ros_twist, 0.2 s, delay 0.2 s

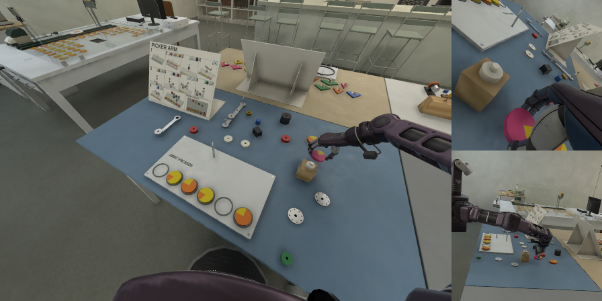R 543 -275 48, 0 0 -100, 38 92 0, 45, tips 13 10 104, 20 67 105, 5 67 105, -8 33 49, -18 34 44. Base. Camera 127 11 512, 62 12 -78, 19 -98 0

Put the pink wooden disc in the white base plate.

twist: {linear: {x: -0.112, y: 0.144, z: 0.122}, angular: {x: 0.00, y: -0.01, z: 0.54}}
gripper: {position: 0.030}
thumb: {thumb_x: 0.000, thumb_y: 0.000, thumb_z: 0.000}
index: {index_x: 0.000, index_y: 0.000, index_z: 0.000}
middle: {middle_x: 0.000, middle_y: 0.000, middle_z: 0.000}
ring: {ring_x: 0.002, ring_y: 0.006, ring_z: -0.005}
little: {little_x: -0.001, little_y: 0.005, little_z: -0.004}
cmd_vel: {linear: {x: 0.000, y: 0.000}, angular: {z: 0.00}}
